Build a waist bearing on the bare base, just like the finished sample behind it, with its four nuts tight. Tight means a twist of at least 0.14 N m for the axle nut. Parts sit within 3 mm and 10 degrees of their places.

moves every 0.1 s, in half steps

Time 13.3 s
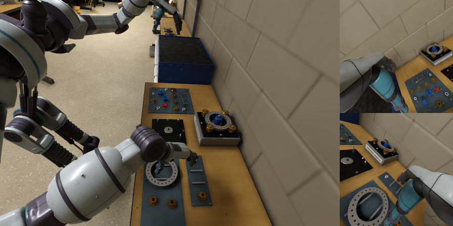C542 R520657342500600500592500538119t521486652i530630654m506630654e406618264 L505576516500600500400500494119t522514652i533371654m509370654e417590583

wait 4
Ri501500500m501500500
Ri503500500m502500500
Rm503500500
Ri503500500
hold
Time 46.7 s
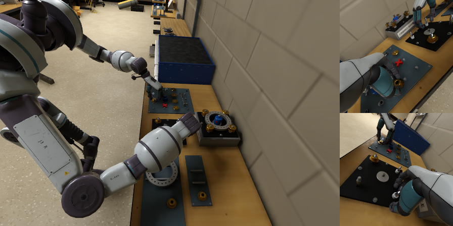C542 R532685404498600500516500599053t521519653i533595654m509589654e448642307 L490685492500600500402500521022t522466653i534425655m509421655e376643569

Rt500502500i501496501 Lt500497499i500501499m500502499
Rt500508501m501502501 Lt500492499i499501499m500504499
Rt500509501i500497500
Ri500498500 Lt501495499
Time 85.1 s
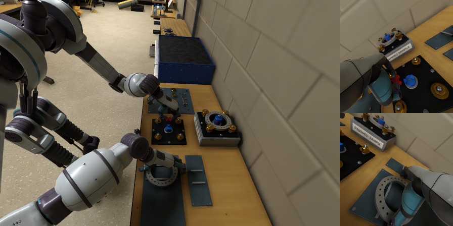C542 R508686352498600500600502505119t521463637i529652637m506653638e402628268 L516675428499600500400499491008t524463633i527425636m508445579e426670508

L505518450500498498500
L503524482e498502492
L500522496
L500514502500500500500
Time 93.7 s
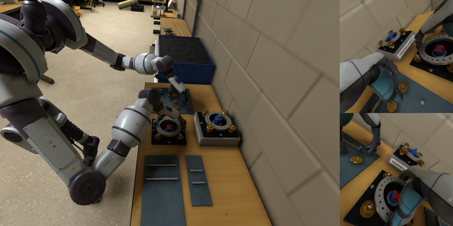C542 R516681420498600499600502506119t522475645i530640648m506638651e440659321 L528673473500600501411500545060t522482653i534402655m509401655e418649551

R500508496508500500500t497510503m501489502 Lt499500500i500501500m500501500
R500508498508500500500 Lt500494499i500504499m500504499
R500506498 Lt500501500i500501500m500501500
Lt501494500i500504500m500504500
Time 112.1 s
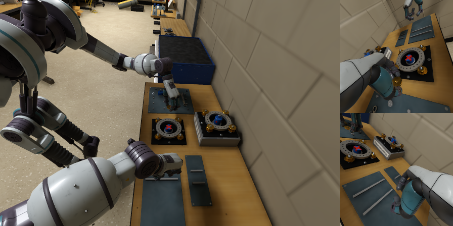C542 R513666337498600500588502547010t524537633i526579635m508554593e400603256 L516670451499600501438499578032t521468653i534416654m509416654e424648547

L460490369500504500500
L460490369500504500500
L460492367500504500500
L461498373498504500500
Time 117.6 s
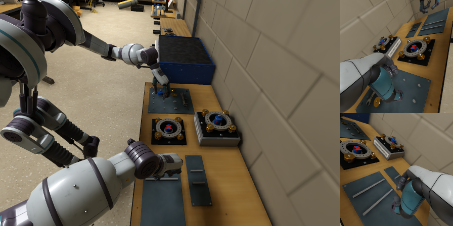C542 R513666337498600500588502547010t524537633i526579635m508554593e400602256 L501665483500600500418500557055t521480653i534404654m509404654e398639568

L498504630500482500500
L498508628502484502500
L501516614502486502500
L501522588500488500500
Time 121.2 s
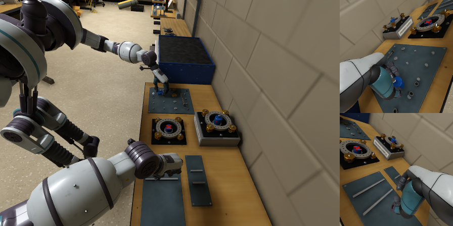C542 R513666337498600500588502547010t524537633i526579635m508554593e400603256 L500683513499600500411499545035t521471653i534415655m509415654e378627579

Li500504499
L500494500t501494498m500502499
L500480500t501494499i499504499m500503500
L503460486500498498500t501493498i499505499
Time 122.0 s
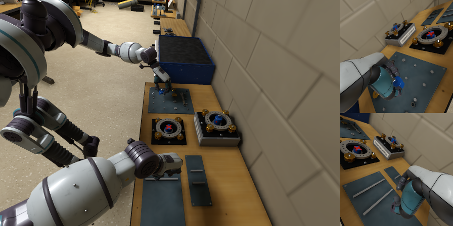C542 R513666337498600500589502547010t524537633i526579635m508554593e400603256 L503671496500600501407500537032t521468653i533415655m509416654e387634574

L524478361500482500500
L524482361500482500500m500504498
L524486361500480500500
L524488361500480500500
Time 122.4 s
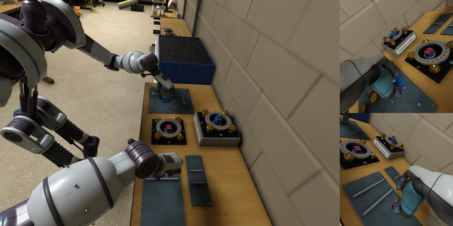C542 R513666337498600500588502547010t524537633i526579635m508554593e400603256 L508668467499600500403499524032t521468653i533416654m509416654e406651554

L522490361500482500500
L522492361500482500500
L522496361500482498500
L522502365502482498500
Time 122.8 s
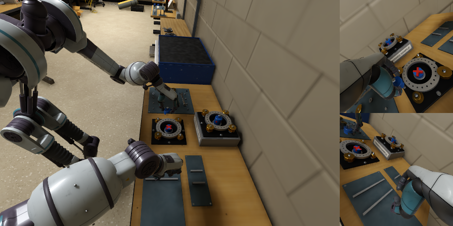C542 R513666337498600500588502547010t524537633i526579635m508554593e400603256 L513666439500600500401500511032t521468653i533416654m509416654e424662528

L521506375502482500500
L518514401500486500500
L510522436500492500500e517510445
L504528470500496498500e501506480
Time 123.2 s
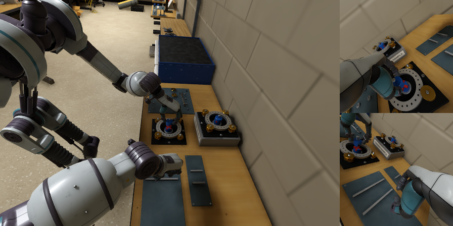C542 R513666336498600500588502547010t524537633i526579635m508554593e400603256 L516670421499600501400499502032t521468653i533416654m509416654e433666507

L502524492
L500518500
hold
hold
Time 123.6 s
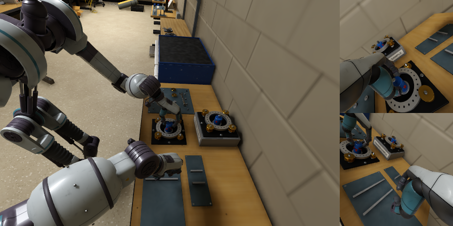C542 R513666337498600500588502547010t524537633i526579635m508554593e400603256 L516673420500600501400500502032t521468653i533416654m509416654e432667507

hold
hold
L500500502500490500500
L500500502500480500500
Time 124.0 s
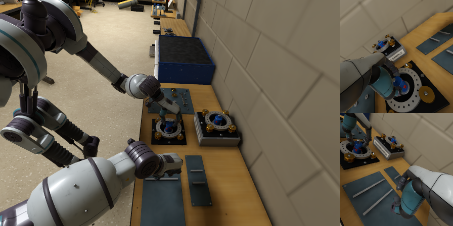C542 R513666337498600500588502547010t524537633i526579635m508554593e400603256 L517673421500600500400500497032t521468653i533416654m509416654e432667506

L500500498500476502500
L500500498500476502500
L500500498500476500500
L498500500500476500500
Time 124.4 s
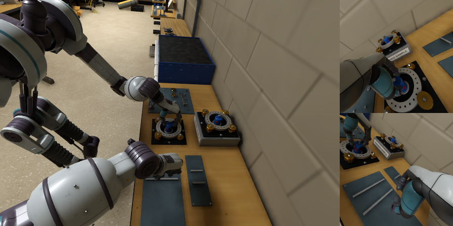C542 R513666337498600500588502547010t524537633i526579635m508554593e400603256 L516673420499600500402499480032t521468653i533416654m509416654e431669500

L498498500502478500500
L500498500502478500500
L500500498502476500500
L500500500500476502500e508502474
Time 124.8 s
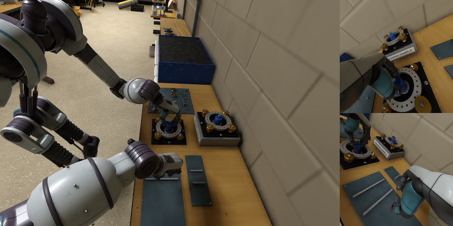C542 R513666337498600500588502547010t524537633i526579635m508554593e400603256 L516673420499600500407499464032t521468653i533416654m509416654e432670494

L500502500500482500500
L502502500502490500500
L500506500
L500506500
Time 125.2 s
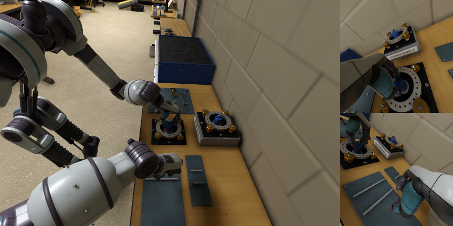C542 R513666337498600500588502547010t524537633i526579635m508554593e400603256 L516673420499600500409499458032t521468653i533416654m509416654e433670492

L500510500500500500500
L500510500
L500514500
L500518500
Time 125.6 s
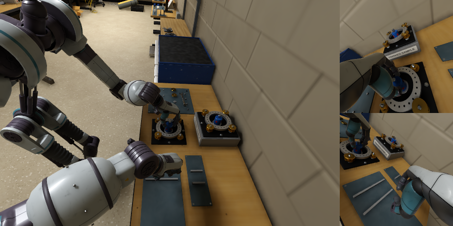C542 R513666337498600500588502547010t524537633i526579635m508554593e400603256 L516675420499600500409499458032t521468653i533416654m509416653e432671492

L500518500
L500516502
hold
hold
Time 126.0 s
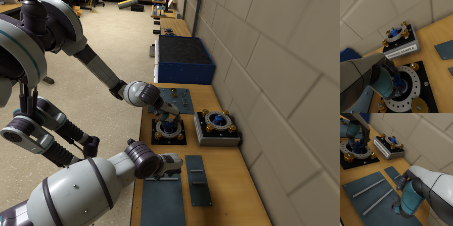C542 R513666337498600500588502547010t524537633i526579635m508554593e400603256 L516676420499600500409499458032t521468653i533416654m509416653e431671492

hold
L500502500
L500498500
L500494500
L498488498
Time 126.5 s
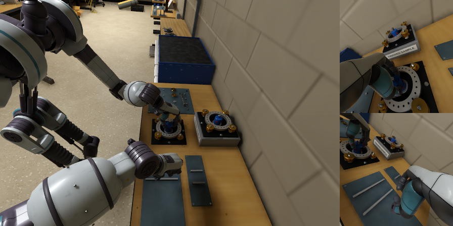C542 R513666337498600500588502547010t524537633i526579635m508554593e400603256 L516676420499600500409499458032t521468653i533416654m509416653e431671492

L498484498
L500484500
L500488500502500500500
L500492500
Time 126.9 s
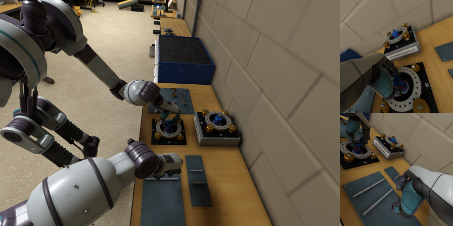C542 R513666337498600500588502547010t524537633i526579635m508554593e400603256 L516673420499600501409499458032t521468653i533416654m509416653e432670491

hold
L500498500
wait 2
L500502500500518500500
L500502500500540500500e497490552
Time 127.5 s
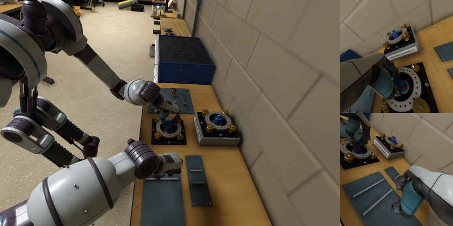C542 R513666337498600500588502547010t524537633i526579635m508554593e400603256 L516673420499600501408499461032t521468653i533416654m509416653e433670492

L500504502500568500500
L500504502498588500500
L498508504498600500500e497464614
L498506502498600500500e505454611
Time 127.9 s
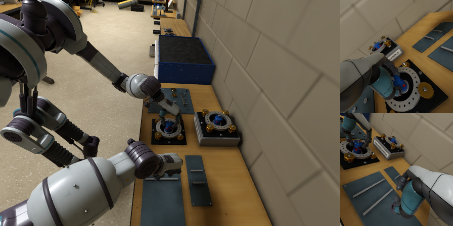C542 R513666337498600500588502547010t524537633i526579635m508554593e400603256 L516674420499600503401499517032t521468653i533416654m509416654e432665511

L500504502498586500500
L500502502496564502500
L500500502496536502500
hold
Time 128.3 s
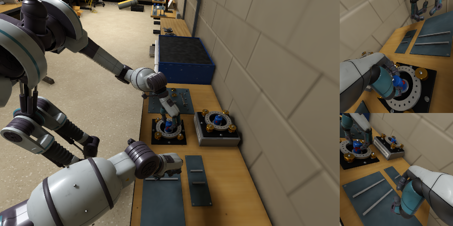C542 R513666337498600500588502547010t524537633i526579635m508554593e400602256 L516675421500600504420498560032t521468653i533416654m509416654e434658523

hold
hold
L502500498498500500500
L502502498498502500500
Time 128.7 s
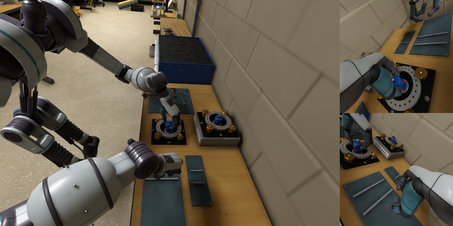C542 R513666337498600500588502547010t524537633i526579635m508554593e400603256 L516675421500600502420499561032t521468653i533416654m509416654e434658524

L500506498
L500508500
L500508500
L500508500
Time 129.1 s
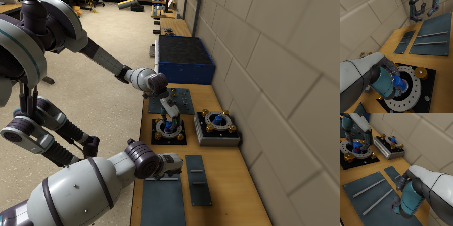C542 R513666337498600500588502547010t524537633i526579635m508554593e400603256 L516676420500600502421499561032t521468653i533416654m509416654e434658524

L500508500
L500508500
L500508500
L500510500
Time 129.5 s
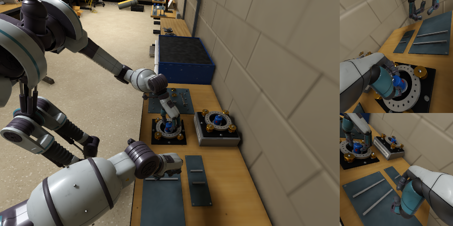C542 R513666337498600500588502547010t524537633i526579635m508554593e400603256 L516678420500600502421499561032t521468653i533416654m509416654e433659524

L500508500
L500506500
hold
hold
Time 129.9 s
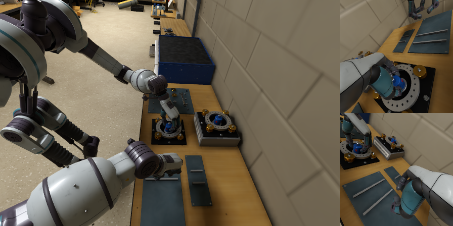C542 R513666337498600500588502547010t524537633i526579635m508554593e400603256 L516679420500600502421499561032t521468653i533416654m509416653e432659524

hold
Lt500494499i500503500m500502500
Lt500499500i500500501m500501500
Lt500501500i500499500m500499500
hold
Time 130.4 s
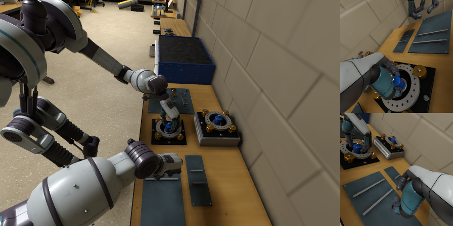C542 R513666337498600500588502547010t524537633i526579635m508554593e400603256 L516679420500600502421499561035t521470653i534415655m509415654e432659524

L500500500t500501500i500499500m500499500
Lt500501500i500498500m500498500
Lt500505500i500495500m500494500
Lt500510500i500491500m500491500
Li500491500m500492500
hold
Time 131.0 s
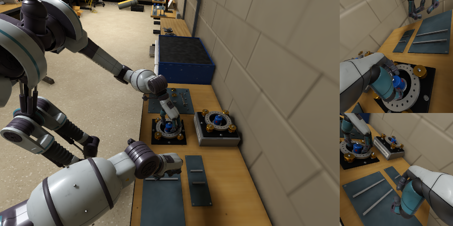C542 R513666337498600500588502547010t524537633i526579635m508554593e400603256 L516679420500600502421499561052t521478653i534407654m509406654e432659524

Lt500502500
hold
L500492500m500499501
L500480500
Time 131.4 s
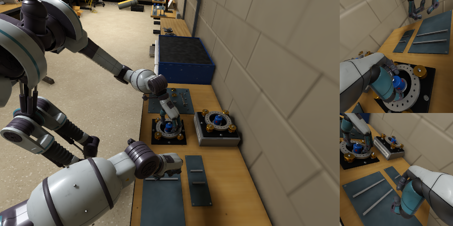C542 R513666337498600500588502547010t524537633i526579635m508554593e400603256 L516678420500600502421499561056t521481653i534404654m509404654e432659524

L502458506
L501434514500498500500
L503430542500494502500
L509448585500488502500
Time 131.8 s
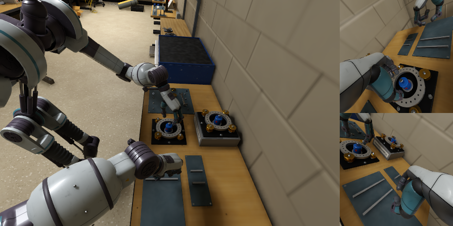C542 R513666336498600500588502547010t524537633i526579635m508554593e400602256 L517666426500600502419499559056t521481653i534404654m509403655e436655526

L515474621500484502500
L516492633500480500500
L514502635500480500500
L514506633500480500500
